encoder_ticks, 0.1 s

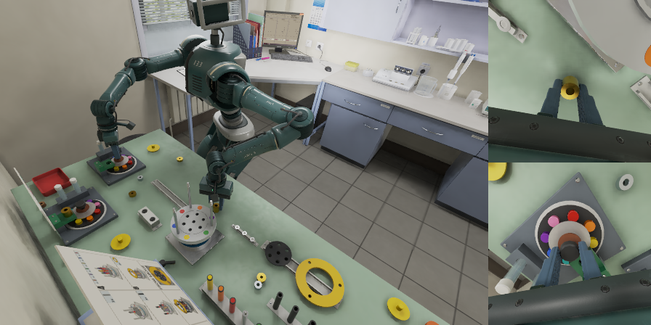R joints 85 -10 -98 53 -90 81 -116, 503 100 79, 0 0 -100, 1 100 0, 28. L joints 92 119 -119 126 72 -69 -116, 191 481 28, 0 1 -100, 81 -59 0, 25. Torso joints 389. Base. Camera 387 1051 739, -36 -69 -63, -91 41 7
3011,1935,931,2650,1024,2967,727,28,3099,3407,693,3476,2868,1262,727,25,389,0,0,2048

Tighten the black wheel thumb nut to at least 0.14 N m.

3011,1938,931,2654,1023,2965,1031,0,3099,3407,693,3477,2868,1262,728,17,390,0,0,2048
